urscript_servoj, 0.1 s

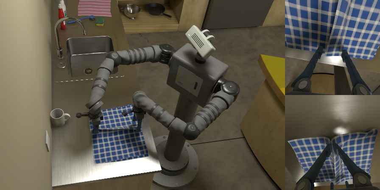R joints 101 30 -111 65 -104 97 36, 664 -256 61, 0 0 -100, -57 -82 0, 4. L joints 81 1 -81 90 -141 121 10, 452 -109 49, 0 0 -100, -57 -82 0, 70. Camera 1343 523 1567, -55 -38 -75, -64 76 8
servoj([1.7601, 0.5297, -1.9344, 1.1284, -1.8200, 1.6888, 0.6362]) # right
rq_move(248) # right
servoj([1.4184, 0.0254, -1.4197, 1.5663, -2.4548, 2.1205, 0.1827]) # left
rq_move(110) # left

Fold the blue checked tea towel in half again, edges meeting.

rq_move(245) # right
servoj([1.3811, 0.0276, -1.4349, 1.5645, -2.4767, 2.0922, 0.1924]) # left
